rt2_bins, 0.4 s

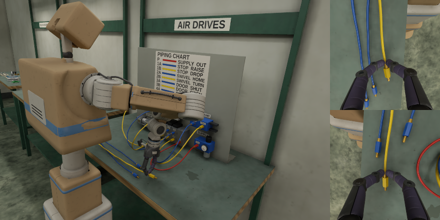R 238 -260 41, -10 9 -99, 99 13 -9, 1, tips 0 -9 147, 0 9 147. L 221 318 42, -9 -10 -99, -100 -2 9, 1, tips 0 10 147, 0 -8 148. Base. Camera -340 -881 631, 70 65 -31, 69 -72 6

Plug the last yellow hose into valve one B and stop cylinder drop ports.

0 133 129 136 125 124 135 255 128 128 128 128 128 128 135 127 136 131 123 116 254 128 128 128 128 128 128 128 128 128
